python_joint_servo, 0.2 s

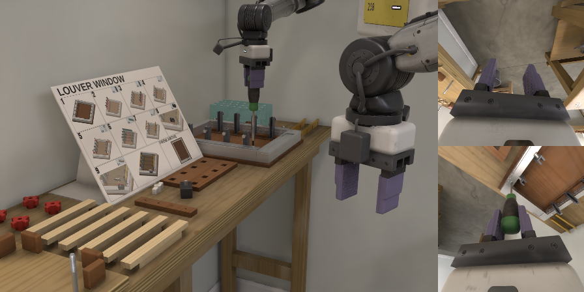R joints 22 82 -46 140 68 -80 -137, 291 -352 232, 0 1 -100, 22 -97 -1, 29. L joints 32 92 -67 137 64 -66 86, 266 401 200, 0 1 -100, -58 82 0, 52. Torso joints 589. Base. Camera 527 1003 453, -10 -95 -28, -99 10 0
right.servo_j([0.390, 1.436, -0.796, 2.438, 1.186, -1.404, -2.394])
right.gripper.move(0.029)
left.servo_j([0.558, 1.597, -1.162, 2.388, 1.113, -1.157, 1.509])
left.gripper.move(0.052)
torso.move(0.589)
base.move(0.000, 0.000, 0.000)

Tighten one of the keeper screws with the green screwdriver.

right.servo_j([0.387, 1.433, -0.798, 2.436, 1.180, -1.403, -2.393])
right.gripper.move(0.000)
